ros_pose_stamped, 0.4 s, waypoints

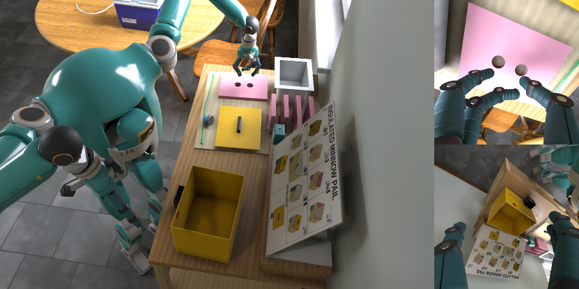R 403 -207 1223, 11 29 -95, -94 35 0, 126, tips 0 -75 146, 12 74 147, -12 74 147. L 100 635 912, 0 0 -100, -59 -81 0, 19, tips 0 29 145, 12 -27 146, -12 12 128. Base. Camera 856 -391 1942, -43 47 -77, 74 67 0
right_pose: {position: {x: 0.4033, y: -0.2066, z: 1.2230}, orientation: {x: -0.565, y: 0.810, z: 0.090, w: 0.130}}
right_gripper: {position: 0.1261}
right_thumb: {thumb_x: 0.0000, thumb_y: -0.0749, thumb_z: 0.1456}
right_index: {index_x: 0.0115, index_y: 0.0736, index_z: 0.1467}
right_middle: {middle_x: -0.0115, middle_y: 0.0736, middle_z: 0.1467}
left_pose: {position: {x: 0.0997, y: 0.6351, z: 0.9124}, orientation: {x: -0.950, y: 0.311, z: -0.001, w: 0.001}}
left_gripper: {position: 0.0195}
left_thumb: {thumb_x: 0.0000, thumb_y: 0.0289, thumb_z: 0.1454}
left_index: {index_x: 0.0115, index_y: -0.0272, index_z: 0.1462}
left_middle: {middle_x: -0.0115, middle_y: 0.0119, middle_z: 0.1278}
base: {forward: 0.0000, left: 0.0000, turn_left: 0.000}

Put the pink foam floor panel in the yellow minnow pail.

right_pose: {position: {x: 0.4033, y: -0.2064, z: 1.2231}, orientation: {x: -0.565, y: 0.810, z: 0.090, w: 0.130}}
left_pose: {position: {x: 0.0946, y: 0.6314, z: 0.8490}, orientation: {x: -0.950, y: 0.311, z: -0.001, w: 0.001}}
left_gripper: {position: 0.0201}
left_thumb: {thumb_x: 0.0000, thumb_y: 0.0288, thumb_z: 0.1460}
left_index: {index_x: 0.0115, index_y: -0.0280, index_z: 0.1459}
left_middle: {middle_x: -0.0115, middle_y: 0.0124, middle_z: 0.1275}
base: {forward: -0.0001, left: 0.0000, turn_left: 0.000}
